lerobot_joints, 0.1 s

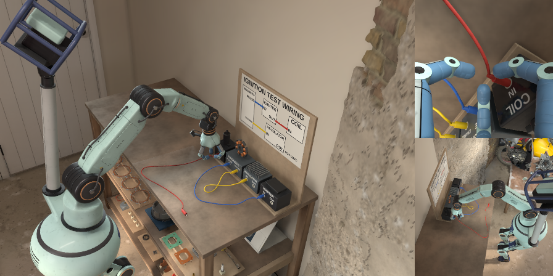R joints -7 37 81 -2 47 8, 586 66 44, 11 0 -99, 99 -1 11, 26, tips 0 -21 133, 18 11 133, -18 10 133. Torso joints 244. Base. Camera -294 -1181 1258, 46 67 -59, 83 -56 1
{"j1.pos": -6.5, "j2.pos": 36.7, "j3.pos": 80.9, "j4.pos": -2.4, "j5.pos": 47.0, "j6.pos": 8.2, "grip.pos": 18, "thumb_x.pos": 0.0, "thumb_y.pos": -20.7, "thumb_z.pos": 132.6, "index_x.pos": 18.3, "index_y.pos": 10.6, "index_z.pos": 132.6, "middle_x.pos": -18.1, "middle_y.pos": 10.2, "middle_z.pos": 132.5, "t1.pos": 244.4, "forward.pos": 0.0, "left.pos": 0.0, "turn_left.pos": 0.0}

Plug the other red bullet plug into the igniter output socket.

{"j1.pos": -6.8, "j2.pos": 32.3, "j3.pos": 84.1, "j4.pos": -2.8, "j5.pos": 48.9, "j6.pos": 11.2, "grip.pos": 18, "thumb_x.pos": 0.0, "thumb_y.pos": -20.1, "thumb_z.pos": 133.1, "index_x.pos": 18.2, "index_y.pos": 10.7, "index_z.pos": 133.2, "middle_x.pos": -18.5, "middle_y.pos": 10.4, "middle_z.pos": 132.0, "t1.pos": 244.4, "forward.pos": 0.0, "left.pos": -0.1, "turn_left.pos": 0.0}
